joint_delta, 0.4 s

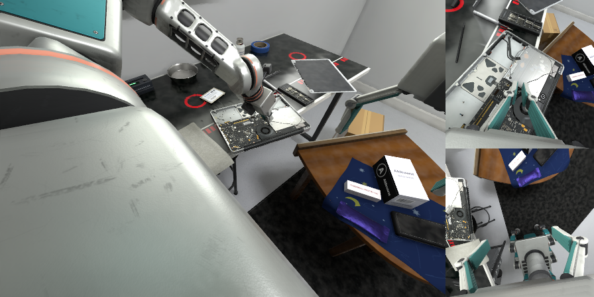R joints 130 4 -95 88 -97 107 -131, 493 47 254, 0 0 -100, 0 -100 0, 144. L joints -41 121 31 124 64 -53 101, 609 381 46, 56 2 -83, 9 -99 4, 12. Torso joints 184. Camera 160 61 510, 38 50 -78, 80 -61 0

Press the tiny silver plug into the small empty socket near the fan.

R500500500500500500500501 L495619516448681407673500
